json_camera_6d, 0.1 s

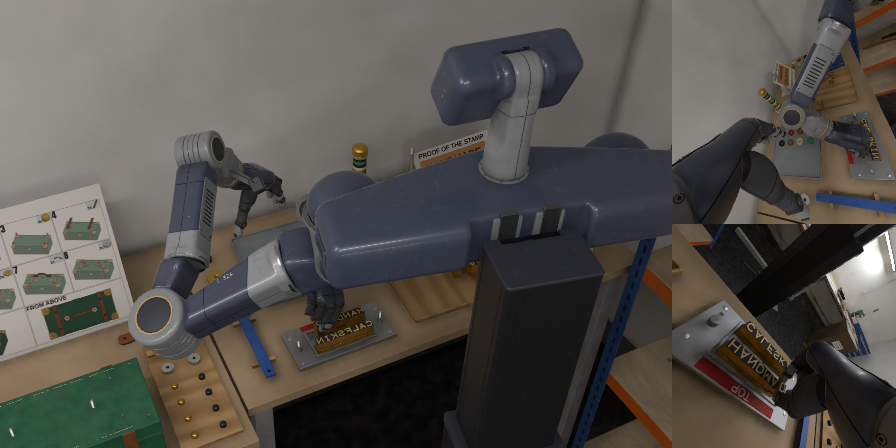R -33 204 1733, -27 80 53, 43 60 -68, 3, tips 15 34 124, 16 60 125, 7 45 63, -10 43 56, -22 42 51. L -145 -17 1594, 0 75 66, -62 52 -59, 96, tips 15 12 123, 21 -106 124, 4 -106 125, -13 -107 122, -28 -104 102. Base. Camera 2147, 0 -75 -66
{"right": {"position": [-0.033, 0.204, 1.733], "rotation": [0.862, -0.039, 0.505, 0.425, 0.597, -0.681], "gripper": 0.003, "thumb": [0.015, 0.034, 0.124], "index": [0.016, 0.060, 0.125], "middle": [0.007, 0.045, 0.063], "ring": [-0.010, 0.043, 0.056], "little": [-0.022, 0.042, 0.051]}, "left": {"position": [-0.145, -0.017, 1.594], "rotation": [0.787, 0.407, -0.464, -0.617, 0.516, -0.594], "gripper": 0.096, "thumb": [0.015, 0.012, 0.123], "index": [0.021, -0.106, 0.124], "middle": [0.004, -0.106, 0.125], "ring": [-0.013, -0.107, 0.122], "little": [-0.028, -0.104, 0.102]}, "base": [0.000, 0.000, 0.000]}

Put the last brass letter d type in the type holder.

{"right": {"position": [-0.033, 0.208, 1.736], "rotation": [0.863, -0.040, 0.504, 0.425, 0.597, -0.680], "gripper": 0.000, "thumb": [0.016, 0.047, 0.120], "index": [0.017, 0.047, 0.120], "middle": [0.007, 0.045, 0.062], "ring": [-0.010, 0.042, 0.056], "little": [-0.021, 0.042, 0.051]}, "left": {"position": [-0.146, -0.016, 1.594], "rotation": [0.787, 0.407, -0.464, -0.617, 0.516, -0.594], "gripper": 0.096, "thumb": [0.015, 0.012, 0.123], "index": [0.021, -0.106, 0.124], "middle": [0.004, -0.106, 0.125], "ring": [-0.013, -0.107, 0.122], "little": [-0.028, -0.104, 0.102]}, "base": [0.000, 0.000, 0.000]}
